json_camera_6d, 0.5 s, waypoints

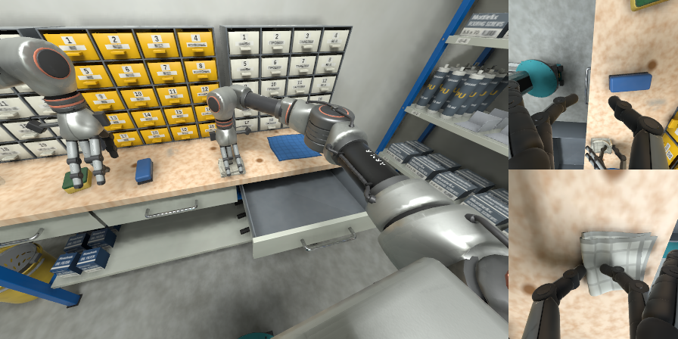R -106 -44 699, 0 75 66, 35 62 -70, 20, tips 0 -20 145, 23 103 129, 0 18 146, -23 99 132. L -407 -27 475, 0 75 66, -24 -65 72, 46, tips 0 33 145, 23 -102 129, 0 -31 147, -23 -103 129. Base. Camera 1309, 0 -75 -66
{"right": {"position": [-0.106, -0.044, 0.699], "rotation": [0.938, -0.226, 0.263, 0.347, 0.621, -0.703], "gripper": 0.020, "thumb": [0.000, -0.020, 0.145], "index": [0.023, 0.103, 0.129], "middle": [0.000, 0.018, 0.146], "ring": [-0.023, 0.099, 0.132]}, "left": {"position": [-0.407, -0.027, 0.475], "rotation": [-0.970, 0.158, -0.183, -0.242, -0.645, 0.725], "gripper": 0.046, "thumb": [0.000, 0.033, 0.145], "index": [0.023, -0.102, 0.129], "middle": [0.000, -0.031, 0.147], "ring": [-0.023, -0.103, 0.129]}, "base": [0.000, 0.000, 0.000]}

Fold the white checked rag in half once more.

{"right": {"position": [-0.103, -0.038, 0.698], "rotation": [0.938, -0.226, 0.263, 0.347, 0.622, -0.702], "gripper": 0.005, "thumb": [0.000, -0.011, 0.145], "index": [0.023, 0.102, 0.130], "middle": [0.000, 0.011, 0.146], "ring": [-0.023, 0.103, 0.128]}, "left": {"position": [-0.407, -0.027, 0.476], "rotation": [-0.970, 0.158, -0.184, -0.242, -0.645, 0.725], "gripper": 0.046, "thumb": [0.000, 0.033, 0.145], "index": [0.023, -0.103, 0.129], "middle": [0.000, -0.031, 0.146], "ring": [-0.023, -0.102, 0.129]}, "base": [0.000, 0.000, 0.000]}
